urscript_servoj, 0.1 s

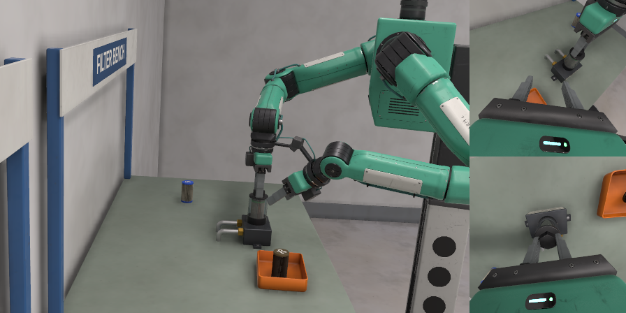R joints 69 -8 -99 84 -111 82 78, 424 196 966, 0 0 -100, -30 95 0, 32. L joints -48 30 25 137 -118 50 -31, 338 353 1006, 65 -38 -66, -50 -87 1, 62. Torso joints 819. Camera 151 1788 1468, 21 -95 -24, -97 -23 7
servoj([1.2010, -0.1443, -1.7360, 1.4645, -1.9313, 1.4269, 1.3604]) # right
rq_move(180) # right
servoj([-0.8336, 0.5234, 0.4441, 2.3872, -2.0572, 0.8656, -0.5478]) # left
rq_move(112) # left
set_torso([0.819])

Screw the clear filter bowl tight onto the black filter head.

servoj([1.1810, -0.1418, -1.7156, 1.4701, -1.9522, 1.4505, 1.5865]) # right
rq_move(255) # right
servoj([-0.8352, 0.5229, 0.4447, 2.3867, -2.0558, 0.8640, -0.5500]) # left
